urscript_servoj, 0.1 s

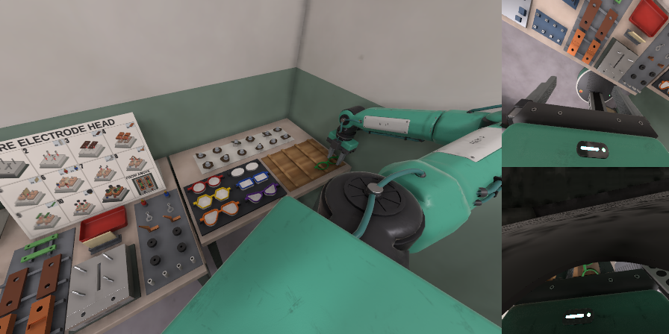R joints 82 118 -104 96 -89 68 -92, 214 -762 22, -1 0 -100, -94 34 1, 41. L joints 85 51 -59 118 101 -115 68, 478 248 291, 0 0 -100, 0 -100 0, 110. Torso joints 614. Base. Head -49 45. Camera 106 -63 583, 46 -53 -71, -76 -65 0
servoj([1.4241, 2.0531, -1.8205, 1.6822, -1.5472, 1.1904, -1.6044]) # right
rq_move(160) # right
servoj([1.4903, 0.8946, -1.0353, 2.0566, 1.7576, -2.0102, 1.1910]) # left
rq_move(0) # left
set_torso([0.614])
set_base([0.000, 0.000, 0.0000])
set_head([-0.8615, 0.7932])

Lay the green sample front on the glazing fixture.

servoj([1.4227, 2.0544, -1.8179, 1.6838, -1.5476, 1.1928, -1.6028]) # right
rq_move(182) # right
